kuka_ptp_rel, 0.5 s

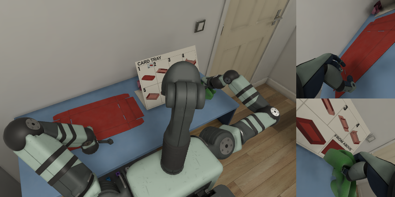R joints 142 98 57 112 69 26 -61, 449 -506 129, 16 -6 -99, 91 -38 17, 0, tips 15 40 100, 18 52 106, 3 49 106, -11 43 103. L joints 136 28 29 138 36 47 -5, 464 172 82, 26 -2 -97, -96 6 -26, 20, tips 14 -17 90, 14 -61 91, 5 -37 63, -8 -33 55. Torso joints 740. Base. Camera -152 192 911, 62 -34 -71, -48 -88 0

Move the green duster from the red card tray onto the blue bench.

R: PTP_REL {A1 -6.70, A2 2.48, A3 -3.08, A4 -13.93, A5 -12.24, A6 -3.04, A7 -12.13}
L: PTP_REL {A1 -0.18, A2 0.05, A3 -0.05, A4 -0.03, A5 -0.10, A6 0.18, A7 -0.13}
L: GRIP(19.9)
SET_torso({t1 0.9})
